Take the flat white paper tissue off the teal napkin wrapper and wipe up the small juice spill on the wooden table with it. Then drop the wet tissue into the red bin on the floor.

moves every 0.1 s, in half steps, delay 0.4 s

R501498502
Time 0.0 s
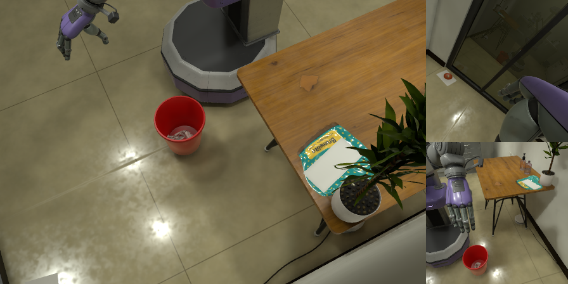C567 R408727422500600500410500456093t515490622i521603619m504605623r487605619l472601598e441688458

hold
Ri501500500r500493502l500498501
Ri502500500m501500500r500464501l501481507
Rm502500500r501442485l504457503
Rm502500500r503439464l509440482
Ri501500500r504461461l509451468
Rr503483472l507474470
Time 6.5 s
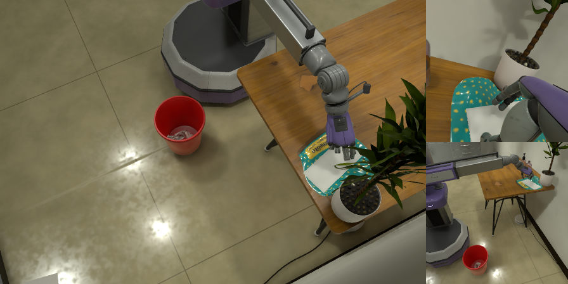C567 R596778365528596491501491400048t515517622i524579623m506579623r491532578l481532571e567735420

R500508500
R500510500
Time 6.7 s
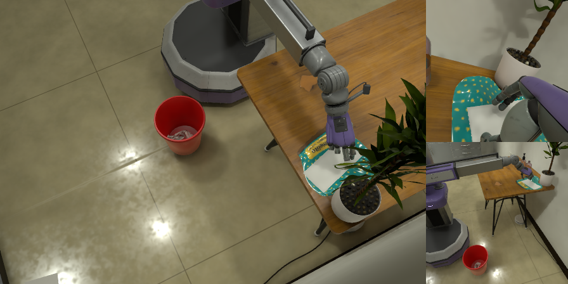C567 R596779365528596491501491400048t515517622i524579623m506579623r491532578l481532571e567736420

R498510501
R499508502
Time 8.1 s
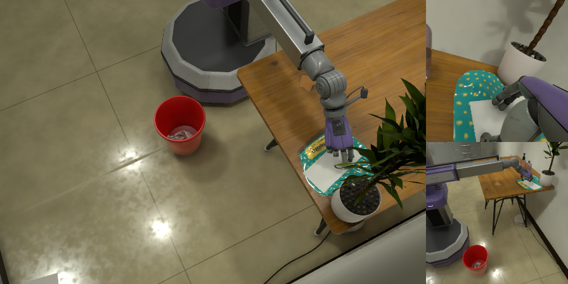C567 R597784365528596492502491400048t515516622i524579623m506579623r491532578l481532571e567740420

Ri501494500m499494501
Ri500494500m500494501
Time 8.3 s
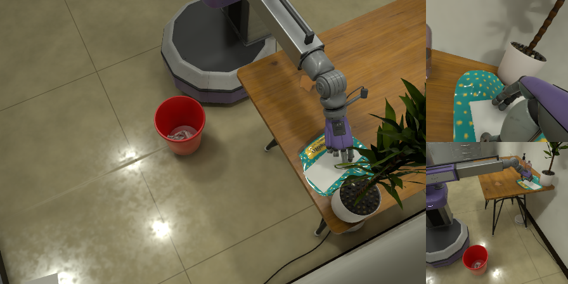C567 R597784365528596492502491400048t515516622i524579623m506579623r491532578l481532571e567740420

Ri500494500m500494501
Ri499494500m500494501
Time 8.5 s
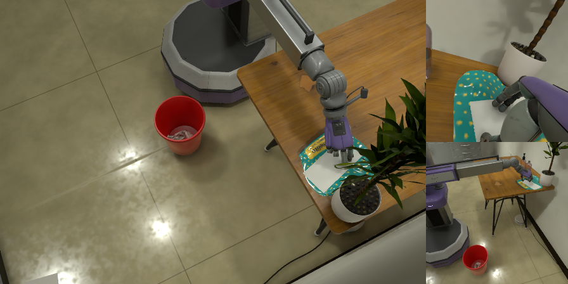C567 R597784365528596492502491400044t515516622i522575623m504575623r491532578l481532571e567740420

Ri500494500m500493500
Rt499500500i500494499m501492499
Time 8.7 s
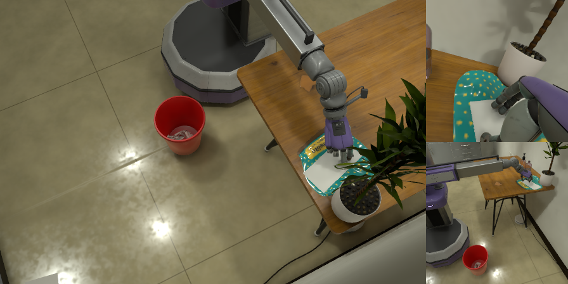C567 R597784365528596492502491400041t515516622i522572623m503572624r491532578l481532571e567740420

Ri499492498m501491498
Ri499493499m501491498
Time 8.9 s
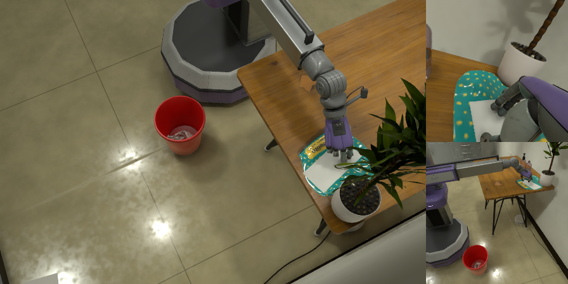C567 R597784365528596492502491400037t515516622i522568623m503568625r491532578l481532571e567740420

Ri499495499
Ri500497499m500498499
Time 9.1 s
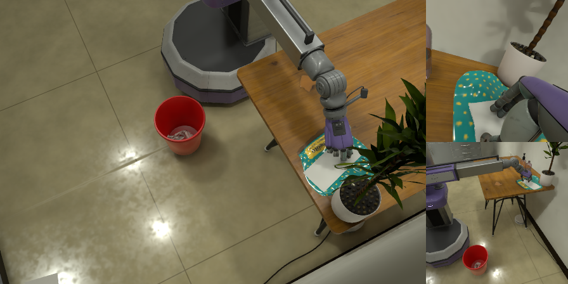C567 R597784365528596492502491400034t515516622i522565623m503565625r491532578l481532571e567740420

Ri500499500
Rt500506500i503503501m502498500
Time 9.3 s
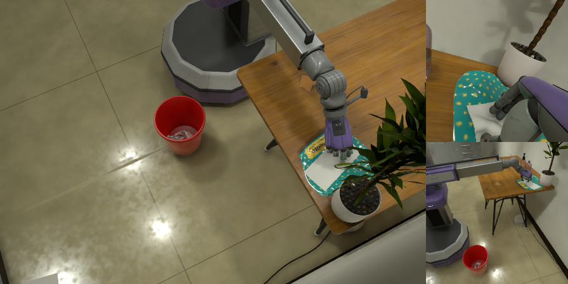C567 R597784365528596492502491400029t515516622i522560622m504559624r491532578l481532571e567740420

Rt500508500i503504501m502496500
Rt500508500i502500500
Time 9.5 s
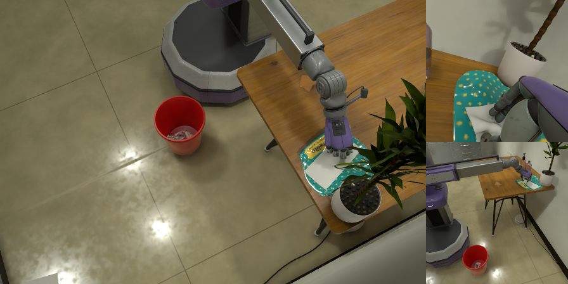C567 R597784365528596492502491400024t515516622i521556621m504554623r491532578l481532571e567740420

Rt500508500i501497499m500495500
Rt500508500i500496499
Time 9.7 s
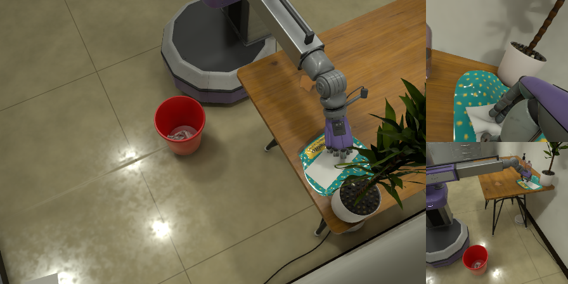C567 R597784365528596492502491400023t515516622i521555621m504554622r491532578l481532571e567740420

R498496501t500507500
Rt500507500i500503501
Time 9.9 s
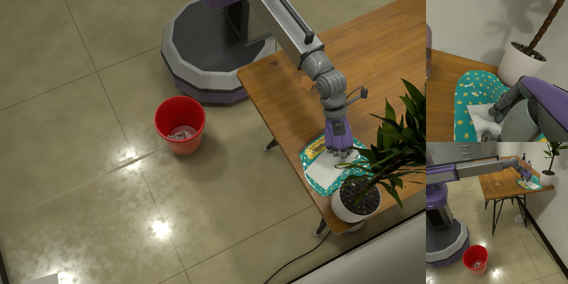C567 R597784365528596492502491400020t515520622i523557622m506552623r491532578l481532571e567740420

R498496501t500507500i500501500
R501496502t500507500i500497499
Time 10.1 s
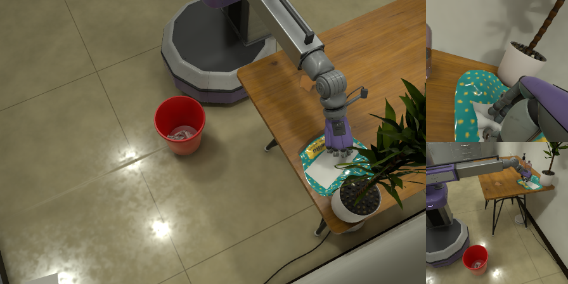C567 R597784365528596492502491400014t515525622i524556621m506550623r491532578l481532571e567740420

Rt500506500i500496499
Rt500506500i500498500
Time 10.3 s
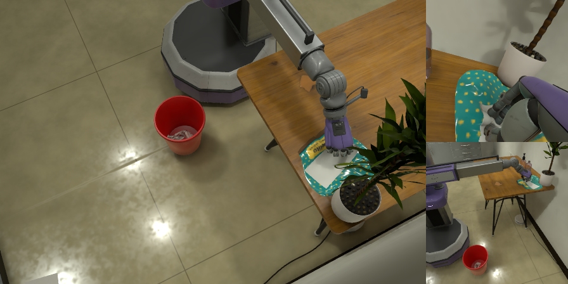C567 R597784365528596492502491400007t515529622i524554621m506548623r491532578l481532571e567740420

Rt500507499i500497499
R498496501t500508499i500496498
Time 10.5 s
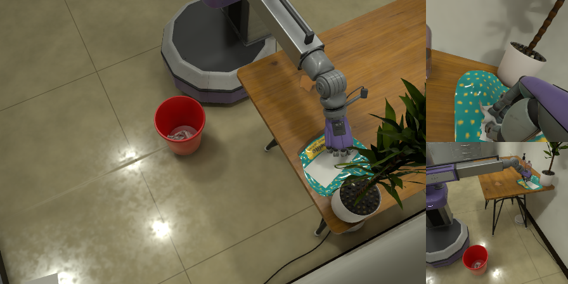C567 R597784365528596492502491400004t515533622i524556621m506548623r491532578l481532571e567740420

R498492501t500508499i500496499
R498488501t500506498i499499500m500496498
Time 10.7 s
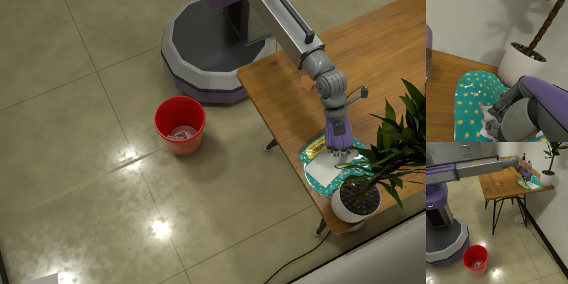C567 R597783365528596492502491400000t515536623i524553621m506548623r491532578l481532571e568740420

R498480501t501519492i497493498m499489495r500499497l501500498
R498474501t503530484i496487495m498483491r500499496l502499496
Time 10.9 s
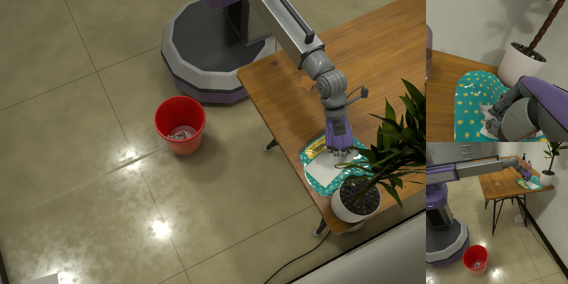C567 R597783365528596492502491400000t515538623i524552620m506550624r491532578l481532571e568740420

R498468501t505536479i495485493m497480488r500499496
R499466502r500499496l502500496
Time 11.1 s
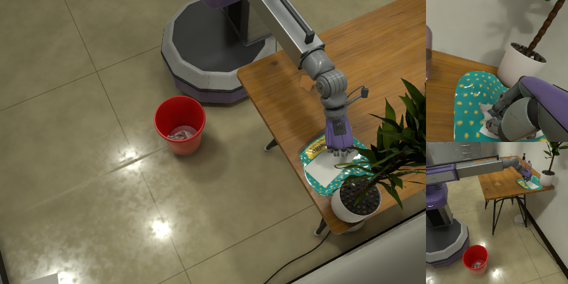C567 R597783365528596492502491400000t516539624i524551620m506551624r491532578l481532571e568739420

R499478502m497481488r500499496l502500496
Ri494488494r500499496
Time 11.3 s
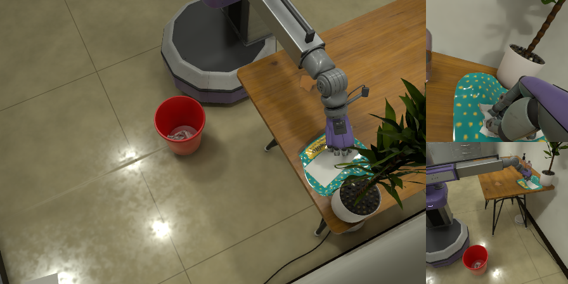C567 R597781365528596492502491400000t516539623i524551620m507550624r491531578l481532570e567738420

Rr500499496l501499496
Rr500499496l500499496
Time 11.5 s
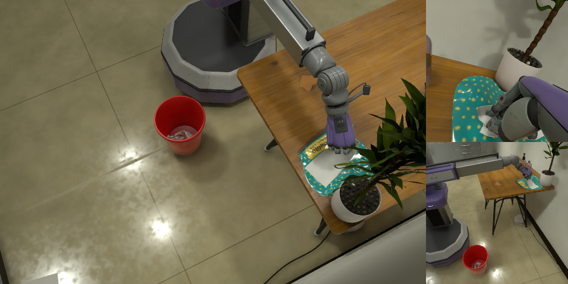C567 R597778365528596492502491400000t516540623i526548619m506550624r492531575l482531567e567735420

R498498501i496485493r500499496
Ri496485493r500499496l501500497
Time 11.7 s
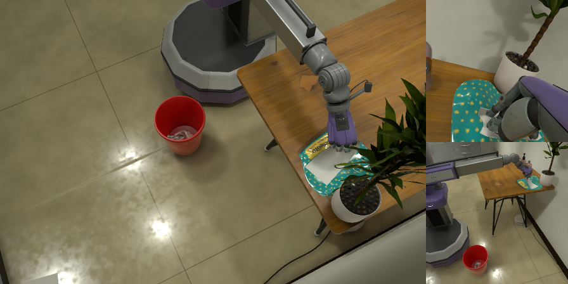C567 R597775365528596492502491400000t515540623i525548619m506549624r492530573l483531565e567733420

R499486504r500500496
R498464509r500500496l501501498
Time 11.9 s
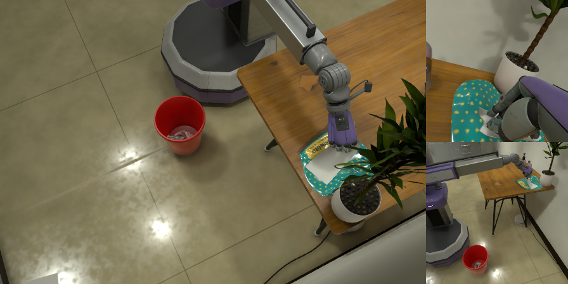C567 R597776365528596492502491400000t515540623i523550620m506549624r492530571l483531563e567733420

R498452530501500504500l500501499
R496452561502500508500r500500497
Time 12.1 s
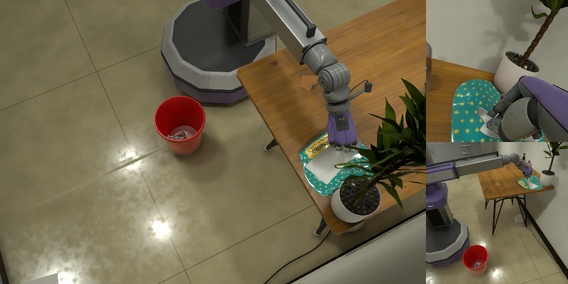C567 R597776365528596492502491400000t515540623i523550620m506549624r492529569l483530560e567733420

R493466587503500512500
R490486600503500512500
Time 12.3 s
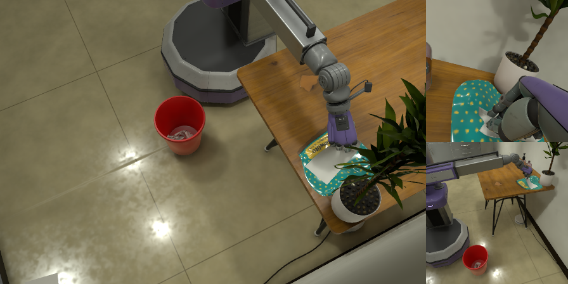C567 R597775365528596492502491400000t515540623i524549620m506549624r492528567l484530558e567732420

R488502607505500511500
R486508608505500511500
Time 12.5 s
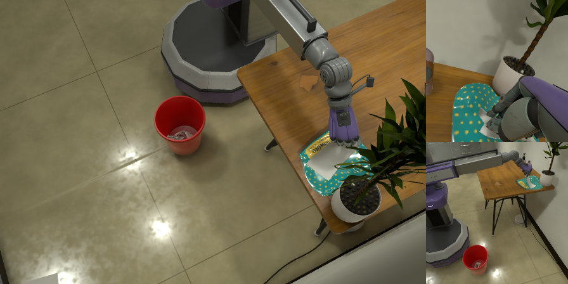C567 R597770368527596492502491400000t516540623i524549619m506549624r492529565l483531557e568728422

R488508607505500511500
R488506607505500511500
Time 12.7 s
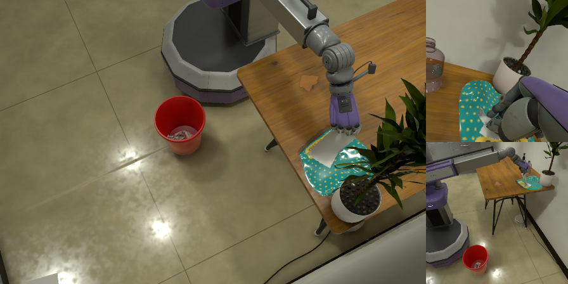C567 R596766377523597493502492400000t516540623i524549619m506549624r492529564l483531557e568724431

R490504608506498513500
R490506608506498513500
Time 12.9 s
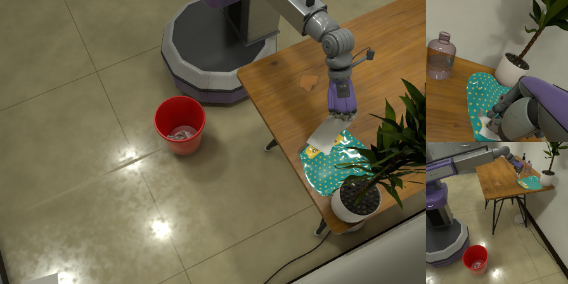C567 R595766389519598494502493400000t516540623i524549619m506549624r492529564l483531556e568723441

R489514605505500511500
R489526603505500511500
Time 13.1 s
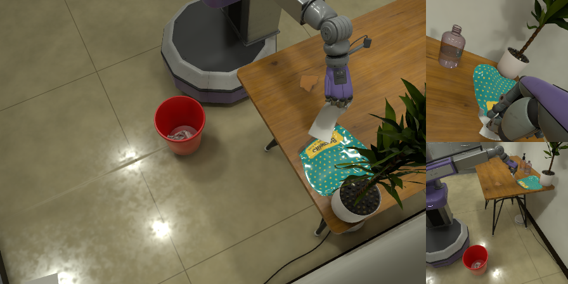C567 R593767400515599495502495400000t516540623i524549620m506549624r492529564l483531556e568724452

R491540588505500511500
R489554567505500509500
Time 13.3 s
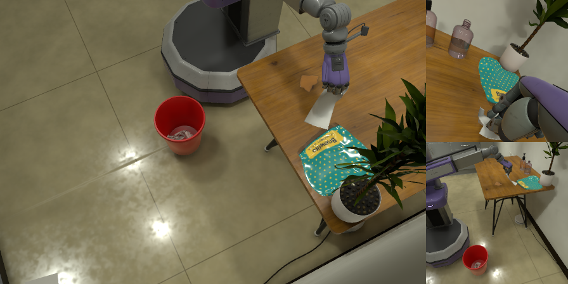C567 R592768412511599496503496400000t516540623i524549620m506549624r492529564l483531556e568724462

R493556541502500506500
R495544520
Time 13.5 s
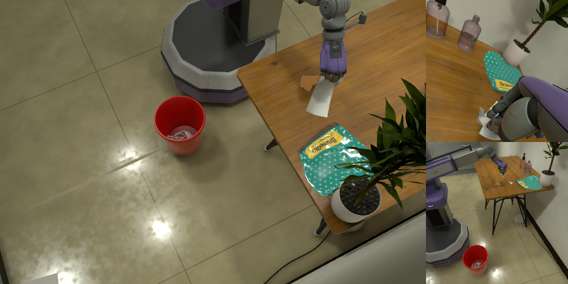C567 R591769423507600498503497400000t516540623i524549620m506549624r492529564l483531556e568725472

R498524509
R497508503
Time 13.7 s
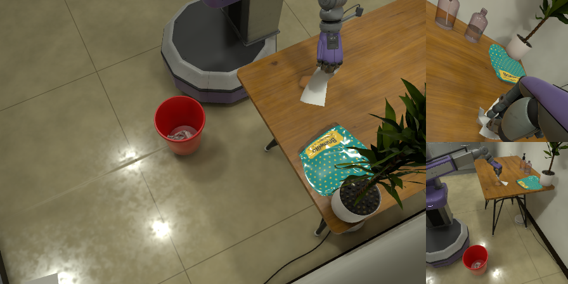C567 R590773433503600499503499400000t516540623i524549620m506549624r492529564l483531556e568728481

hold
R498498501
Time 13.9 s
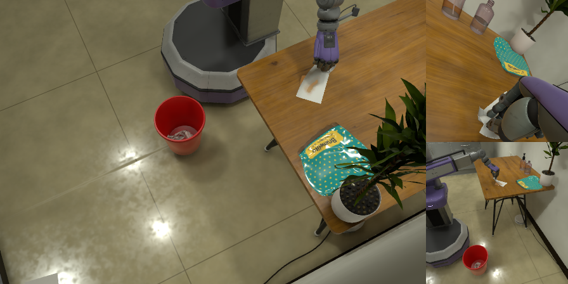C567 R589780438501600499503499400000t516540623i524549620m506549624r492529564l483531556e568733485

hold
R493498498
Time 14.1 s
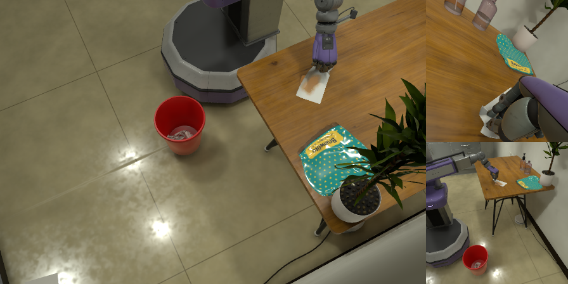C567 R589783439500600499503499400000t516540623i524549620m506549624r492529564l483531556e568736486

R485500492502500501500
R477500485
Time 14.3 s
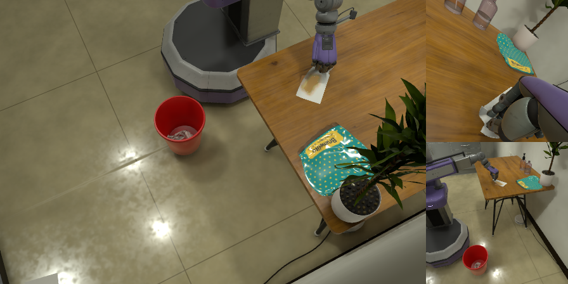C567 R589783439500600499503499400000t516540623i524549620m506549624r492529564l483531556e568736486

R472500481
R467500478
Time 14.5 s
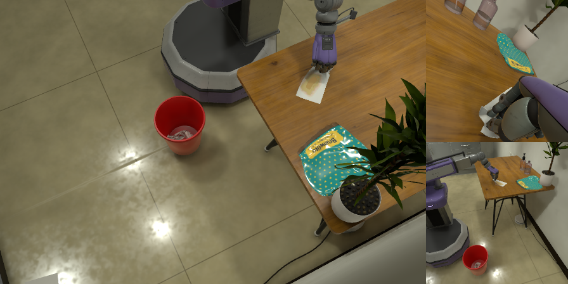C567 R589783439500600499503499400000t516540623i524549620m506549624r492529564l483531556e568736486

R465500477
R462500473
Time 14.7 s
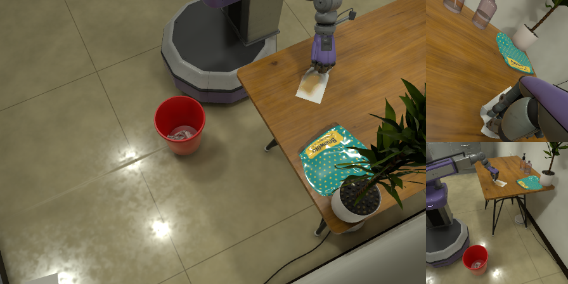C567 R587784438500600500503500400000t516540623i524549620m506549624r492529564l483531556e567736485

R459500470
R456500467
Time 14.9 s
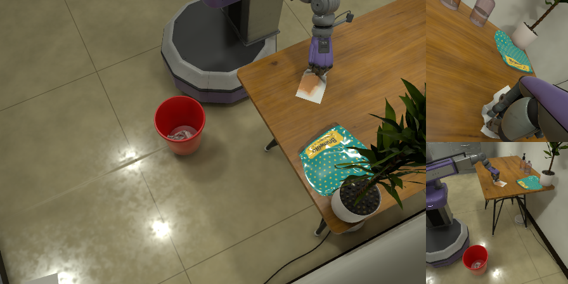C567 R585784436500600501503501400000t516540623i524549620m506549624r492529564l483531556e565736483

R456502462
R467502457
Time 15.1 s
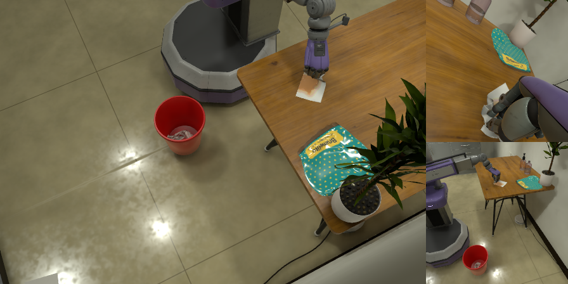C567 R581784433500600501503501400000t516540623i524549620m506549624r492529564l483531556e562736481

R482502451
R507502459
